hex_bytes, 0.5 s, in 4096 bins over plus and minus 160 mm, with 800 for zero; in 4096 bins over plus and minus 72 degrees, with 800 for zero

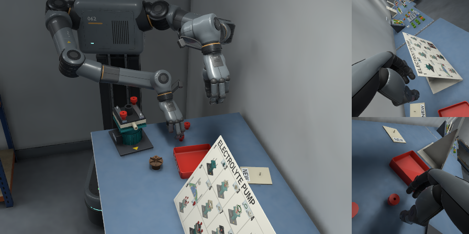R 18 1011 1326, 0 100 1, 44 1 -90, 41, tips 17 18 124, 26 75 125, 6 75 124, -13 40 66. L 130 700 1105, 0 100 1, -34 -1 94, 24, tips 17 -26 124, 25 -67 124, 6 -67 124, -13 -41 66. Base. Camera 1066, 1 58 82, 100 -2 0

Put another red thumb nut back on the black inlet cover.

96E802940800800800BE48088728017F9789800800781801800800800800800800800800800BEC800800800800800800800800800800800800800800800
